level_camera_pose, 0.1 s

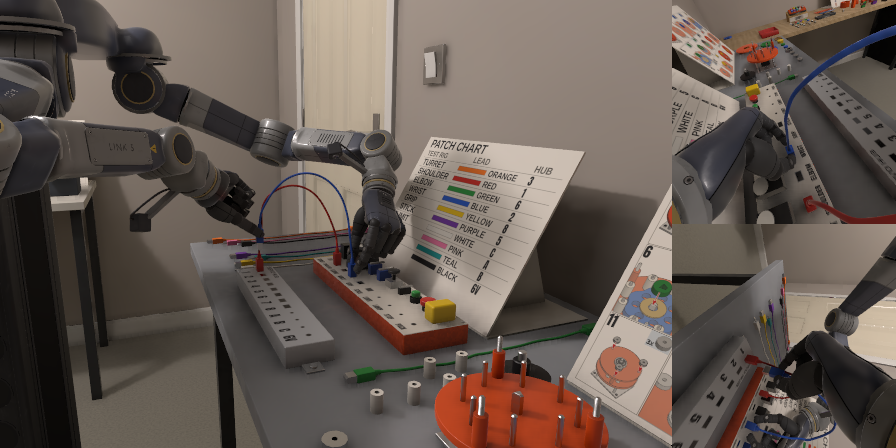R -140 206 859, 71 65 27, -36 0 93, 1, tips 15 36 124, 16 60 126, 7 45 63, -10 43 56, -22 42 51. L 34 262 844, -39 91 -17, -35 3 94, 8, tips 16 -30 124, 16 -62 125, 7 -45 63, -10 -43 56, -22 -42 51. Base. Camera 316, 0 22 98, 100 0 0
R465551465571565527464500593001t500500500i500500500m500500500r500500500l500500500 L509565461461591483465503594008t500500500i500500500m500500500r500500500l500500500 B500500500

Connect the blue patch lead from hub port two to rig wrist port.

R465552464572564527464500593001t501509497i502491497l500500501 L510563462460590483465503594012t499502500i500498500m500501506r500502506l500501503
